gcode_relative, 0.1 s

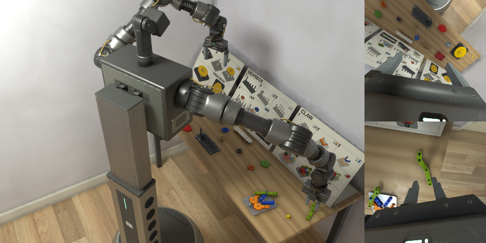R 308 -718 66, 0 1 -100, -4 -100 -1, 34. L 538 -13 461, 0 0 -100, 0 100 0, 110. Base. Camera -867 -938 1449, 59 49 -64, 62 -78 -2

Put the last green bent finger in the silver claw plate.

T1 G91 G1 X0.8 Y-0.2 Z-3.1 A0.0 B0.0 C0.0 S30.9
